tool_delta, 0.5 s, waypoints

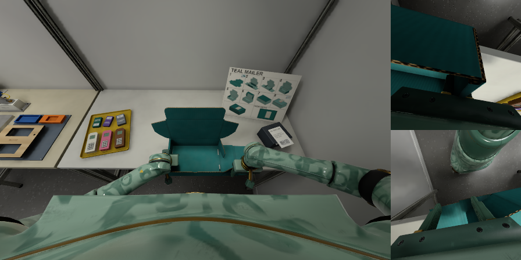R 219 661 169, -1 100 -9, -100 -1 0, 70. L -132 660 259, -1 87 49, -100 -1 0, 9. Base. Head 0 57. Camera 1547, 0 84 54, 100 0 0

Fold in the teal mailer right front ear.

R463557497500500500500 L501500504500499501491 B500500500
